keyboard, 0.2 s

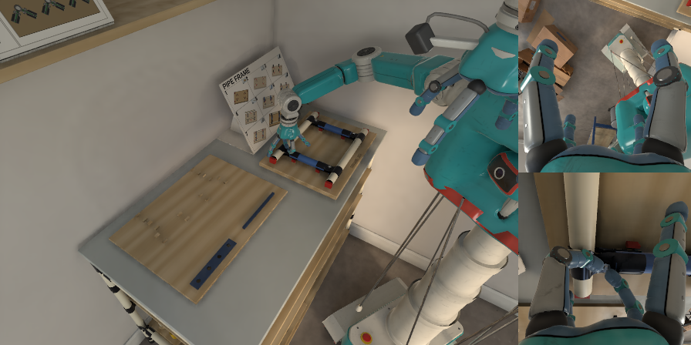R 115 768 910, 6 100 -3, 31 -5 -95, 8, tips 0 -11 109, 85 0 117, 0 10 110, -79 0 120. L 247 226 291, 0 100 0, -45 0 89, 126, tips 0 73 123, 73 0 123, 0 -73 123, -73 0 123. Base. Camera 1616, 0 70 72, 100 0 0

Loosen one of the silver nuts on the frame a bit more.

R> a1 z8 middle 0 1 0
